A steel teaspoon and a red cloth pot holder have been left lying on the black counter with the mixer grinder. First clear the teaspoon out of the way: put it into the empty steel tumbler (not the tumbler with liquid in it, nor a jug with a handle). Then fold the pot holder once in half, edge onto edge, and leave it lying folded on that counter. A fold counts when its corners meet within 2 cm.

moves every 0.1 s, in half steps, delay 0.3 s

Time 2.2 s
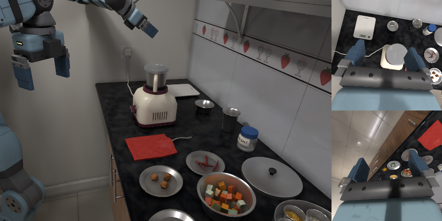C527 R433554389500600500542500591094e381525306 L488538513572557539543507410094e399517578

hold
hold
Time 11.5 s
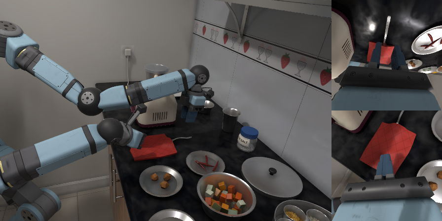C527 R488621432545557569584499446000e382608350 L530616463488599493547500412027e440596449

R500532500 L500562502
R500516500 L500546502500498500500
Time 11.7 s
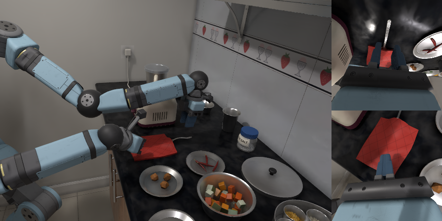C527 R488627432544557569584500446000e381610351 L530623463488599493547500412027e439599450

L500532500
L502518500
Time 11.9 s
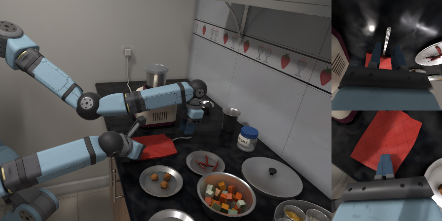C527 R488632432544557569584500446000e380611352 L530631463488599493547500412027e438601451

hold
hold
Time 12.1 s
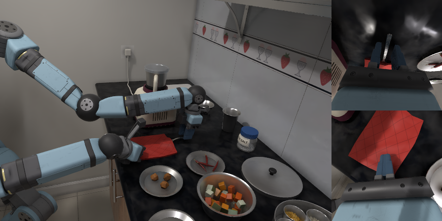C527 R488632432545557569584499446000e380611352 L530635463488599493548500412027e438602451

L502504500500500500473
hold
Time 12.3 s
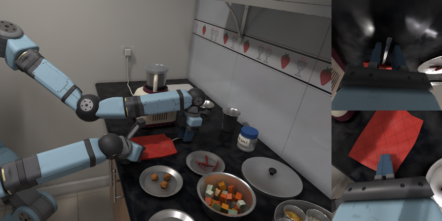C527 R488632432545557569584499446000e380611352 L530636463488599493548500412027e438603451

hold
hold
hold
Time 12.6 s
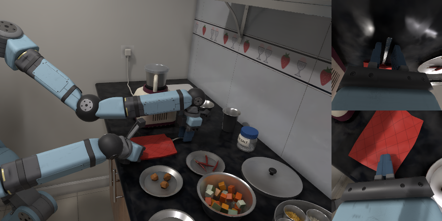C527 R488632432545557569584499446000e380611352 L530636463488599493548500412026e438603451

hold
hold
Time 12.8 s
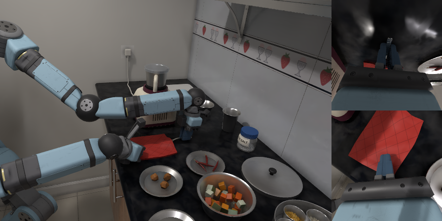C527 R488632432545557569584499446000e380611352 L530636463488599493548500412008e438603451

hold
L504498501503500494500
L508488503508500487500
L509476505514500478500
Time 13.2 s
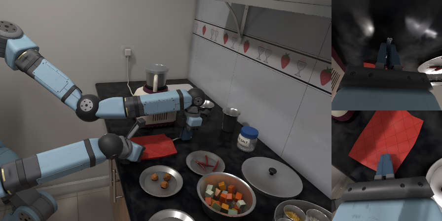C527 R488632432545557569584499446000e380611352 L530636463488599493548500412008e438603451

L509468505514500474500
L511466506514500472500
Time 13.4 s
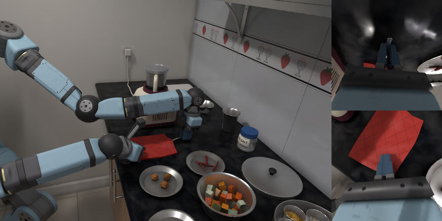C527 R488632432545557569584499446000e380611352 L531636464491599495548500412008e437603451

L511466506517500470500
L511466506517500470500
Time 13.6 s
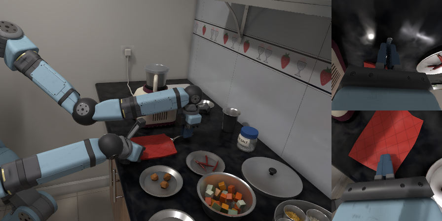C527 R488632432545557569584499446000e380611352 L532631464503600502548500412008e434606448

L513464506517500470500
L515462506517500468500
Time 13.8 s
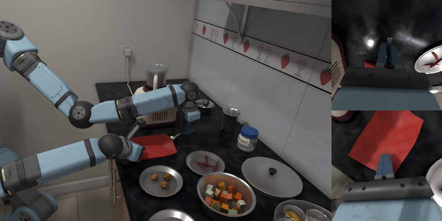C527 R488632432545557569584499446000e380611352 L533627465515599508548500412008e431609446

L519460509517500470500
L521458511516500472500
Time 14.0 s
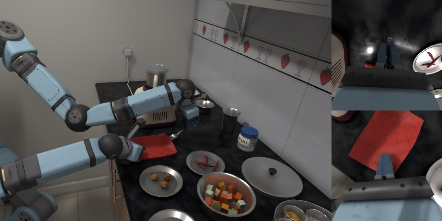C527 R488632432545557569584499446000e380611352 L534623466526595514548500412008e429612444

L523460512514500474500
L519468509511500479500
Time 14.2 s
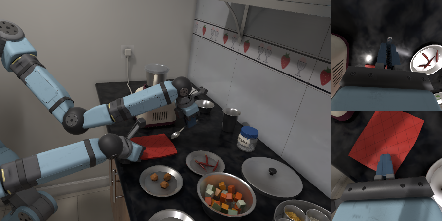C527 R488632432545557569584499446000e380611352 L536618467537591520548500412008e427614444

L513480508508500485500
L507490505
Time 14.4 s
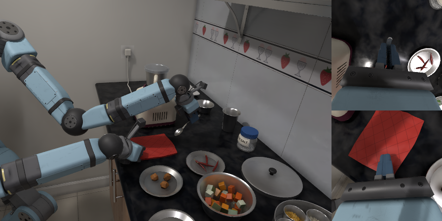C527 R488632432545557569584499446000e380611352 L539613468546585525548500412008e427615445

L504498503
hold
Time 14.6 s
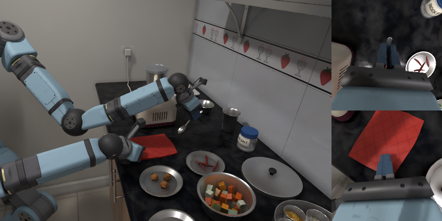C527 R488632432545557569584499446000e380611352 L540611469551581528548500412008e426615445

hold
hold
